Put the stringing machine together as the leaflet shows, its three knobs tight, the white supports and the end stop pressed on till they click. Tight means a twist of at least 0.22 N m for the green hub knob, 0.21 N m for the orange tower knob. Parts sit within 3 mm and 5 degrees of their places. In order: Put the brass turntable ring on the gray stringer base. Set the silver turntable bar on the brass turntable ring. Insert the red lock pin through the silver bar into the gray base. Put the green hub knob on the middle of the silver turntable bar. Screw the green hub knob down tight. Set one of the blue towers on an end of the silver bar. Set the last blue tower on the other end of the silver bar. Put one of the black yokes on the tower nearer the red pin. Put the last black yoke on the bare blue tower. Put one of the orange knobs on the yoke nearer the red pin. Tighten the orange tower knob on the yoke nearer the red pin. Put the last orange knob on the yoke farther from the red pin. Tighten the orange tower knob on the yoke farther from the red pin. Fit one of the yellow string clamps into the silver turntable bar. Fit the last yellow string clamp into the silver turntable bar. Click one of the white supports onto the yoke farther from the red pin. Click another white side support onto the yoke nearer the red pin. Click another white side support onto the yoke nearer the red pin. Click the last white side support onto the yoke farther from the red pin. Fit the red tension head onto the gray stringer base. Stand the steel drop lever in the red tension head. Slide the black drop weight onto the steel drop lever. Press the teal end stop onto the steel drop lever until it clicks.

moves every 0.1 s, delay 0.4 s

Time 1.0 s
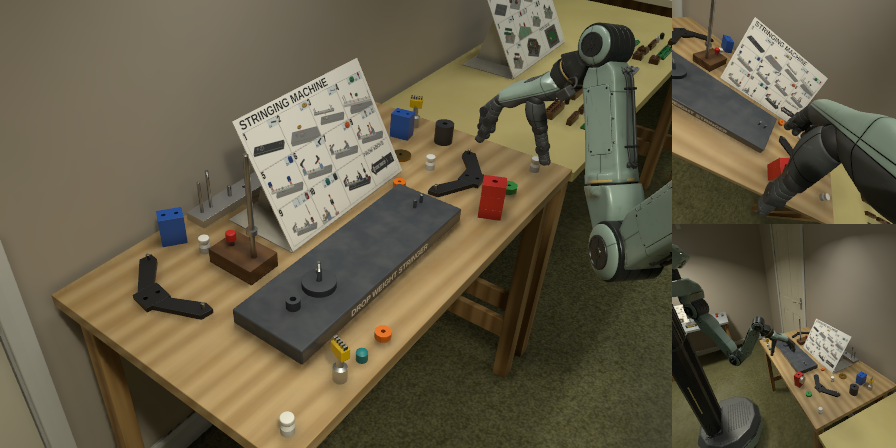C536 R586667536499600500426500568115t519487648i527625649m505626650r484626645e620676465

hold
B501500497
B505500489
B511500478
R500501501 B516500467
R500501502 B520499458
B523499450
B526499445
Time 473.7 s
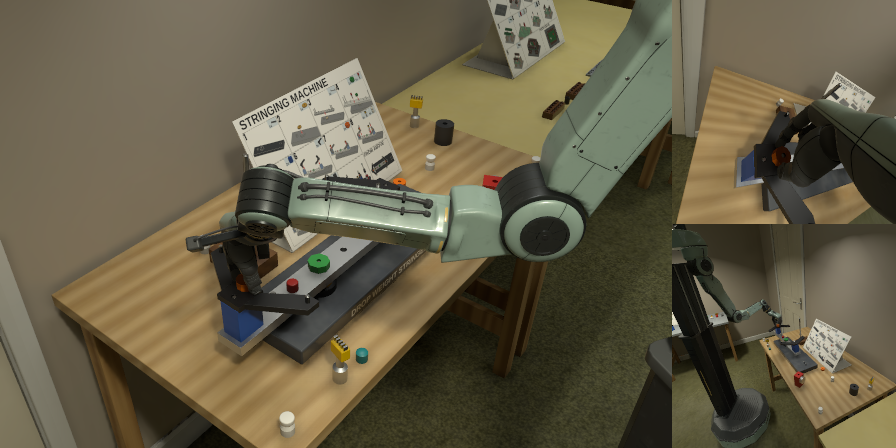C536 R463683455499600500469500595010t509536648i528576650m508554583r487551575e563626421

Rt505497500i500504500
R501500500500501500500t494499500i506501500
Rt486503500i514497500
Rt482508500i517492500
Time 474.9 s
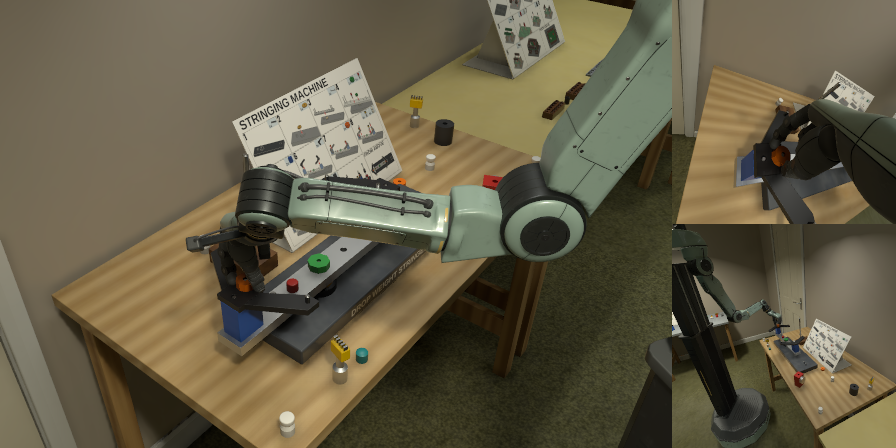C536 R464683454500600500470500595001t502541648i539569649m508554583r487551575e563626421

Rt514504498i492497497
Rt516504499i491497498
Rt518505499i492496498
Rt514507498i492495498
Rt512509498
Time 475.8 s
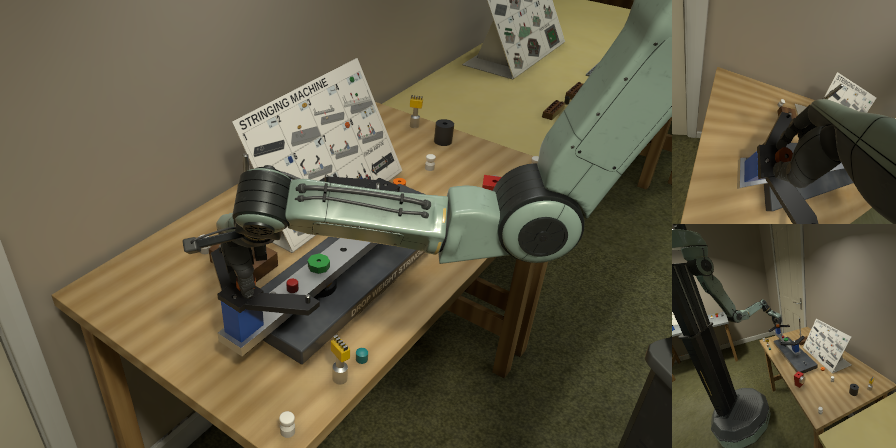C536 R462683454499600500468500595008t520537648i524574650m508554583r487551575e563626421

Ri499504500
Rt498498500i501502500
Rt498499500
hold
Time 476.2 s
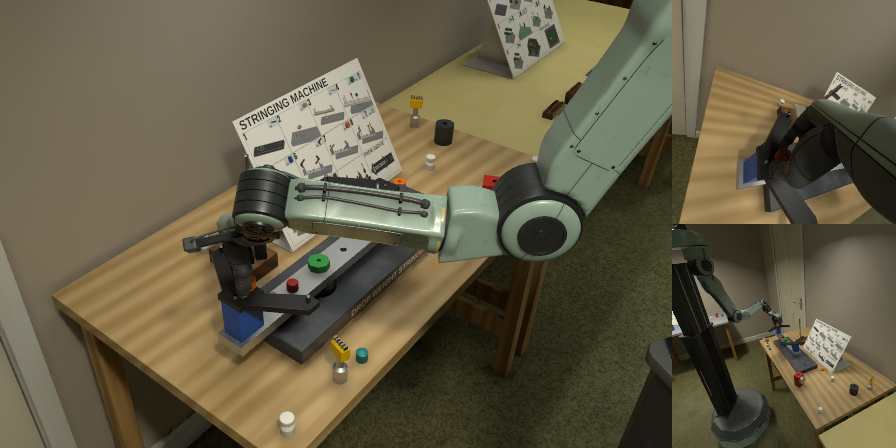C536 R463683454499600500469500595013t523533648i522578649m508554583r487551575e563626421

Rt500501500i499500500m500500501
Rt499500501m500499505r500498504
Ri498501501m500500503r500498505
Rm500499504
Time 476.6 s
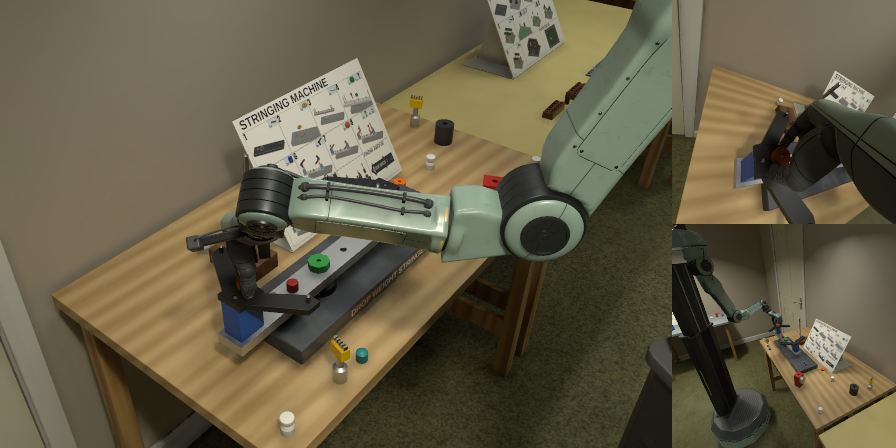C536 R463683455500600500470500595019t521529648i522582650m508554583r487551575e563626421

Rt500504500i500496500
Rt500506500i501493500
Ri501493500
Rt500501500i500498500
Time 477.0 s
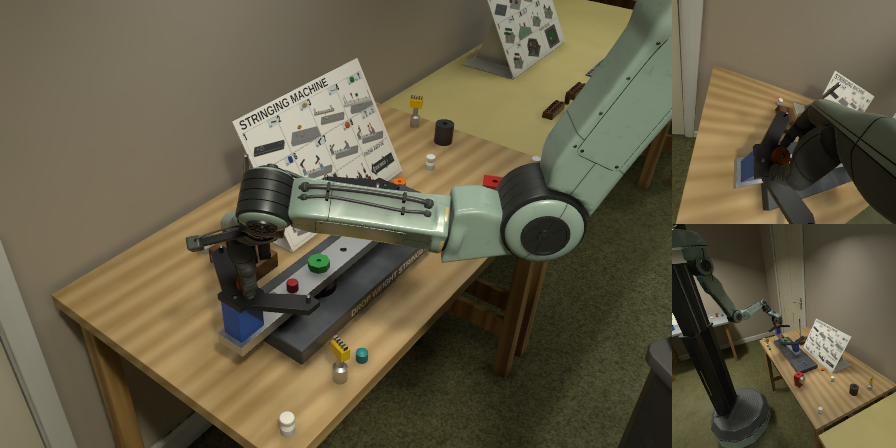C536 R464683455499600500470500595020t520529649i520583650m508553587r487549579e563626421

Rt501513497i502487496m500500499r500500499
Rt502527491i504474490m500500496r500500496
Rt504537486i507465485
Ri506466485m500500496r500500496
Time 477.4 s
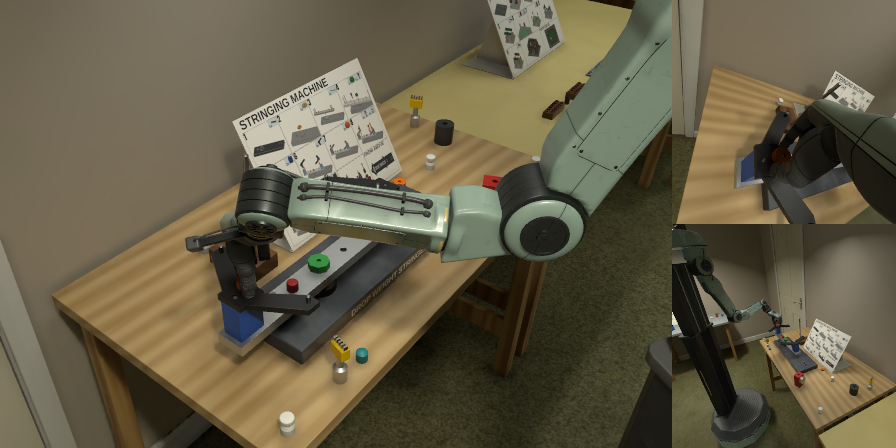C536 R464683455499600500470500595015t520532649i520579651m508552589r487549580e563626421

Rt503534487i506467486m500500496r500500497
Rt502527491i504474491m500500496r500500497
Rt502524493i502477492m500500496r500501497
Rt502527491i503473490m500500496r500501497
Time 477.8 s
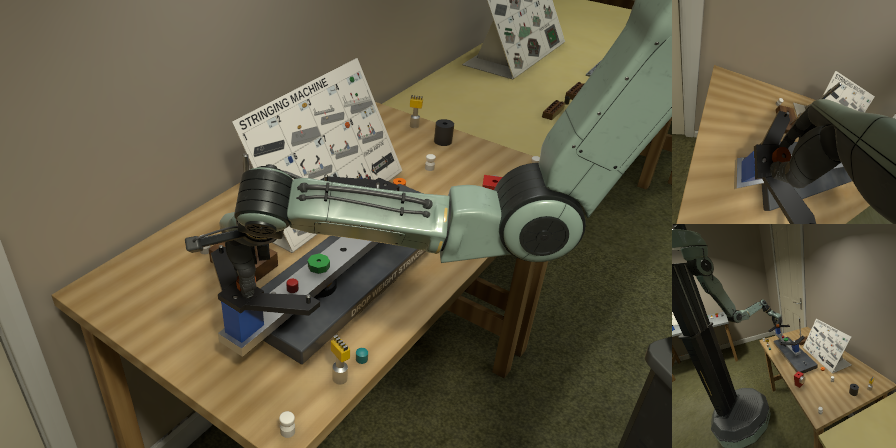C536 R463683454500600500469500595011t520534649i521577650m508552585r487549575e563626421

Rt503531489i505470488m500500496r500501497
Rt502528491i504473490r500501497
Rt503531489i505470488m500501498
R501500500t504534487i506467486r500501498
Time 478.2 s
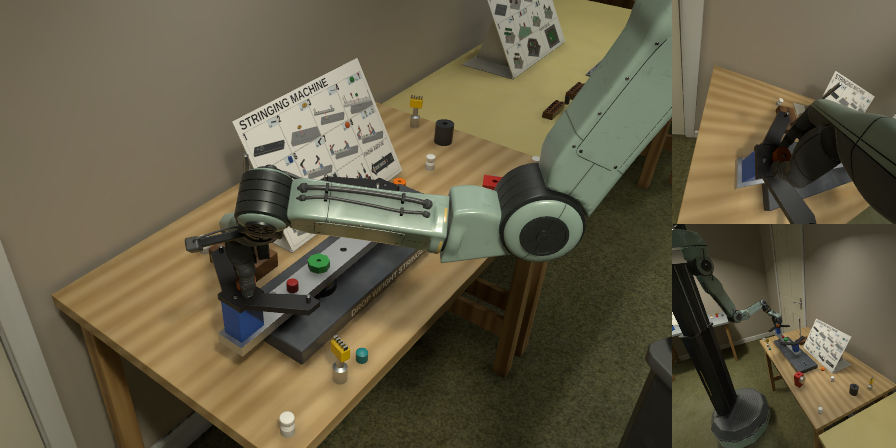C536 R463683454500600500469500595011t520534649i521577650m508552580r487549572e563626421

Rt504536486i507465485m500501499r500501499
hold
Rt504532488i506468487
Rt504536486i507465485
R500499501
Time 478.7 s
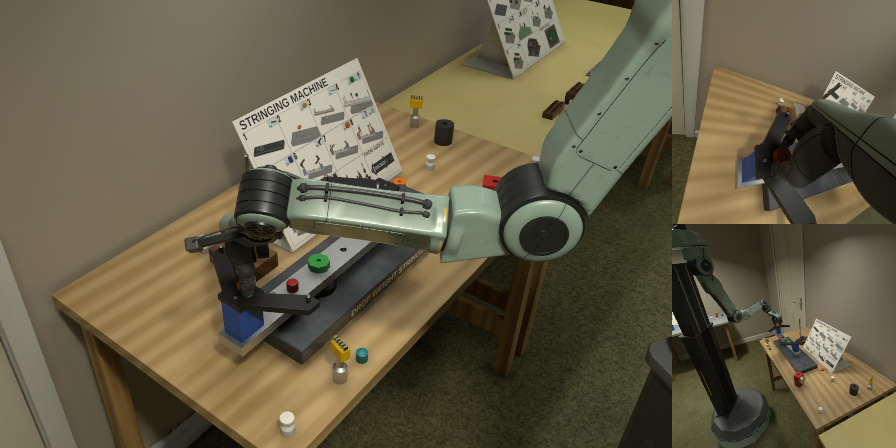C536 R463683454499600500469500595011t520534649i521577650m508553576r487551567e563626421

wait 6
R500500500
hold
Rt504534487i506468486
Rt503527491i505474491m500501499r500501499
Rt502519494i503481494m500501498
Rt502518495i502482495
Rt502522493i502478492m500500501
Rt501517495i502483495m500500501
hold
hold
